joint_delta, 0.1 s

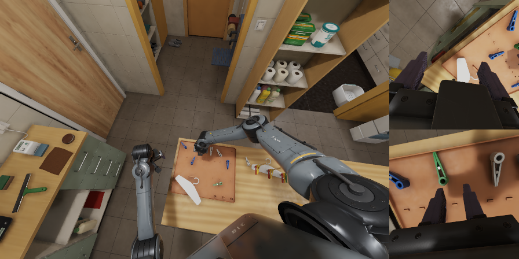R joints 48 26 -105 68 -39 -31 -17, 414 -199 76, 15 -9 -99, -61 -79 -2, 33. L joints 8 -3 -19 92 -1 -100 21, 453 96 266, 0 0 -100, 0 -100 0, 94. Torso joints 772. Base. Camera 211 -30 1042, 35 -21 -91, -51 -86 0

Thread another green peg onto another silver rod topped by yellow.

R510462481467499503454500 L500500501500500500499500 B500500500
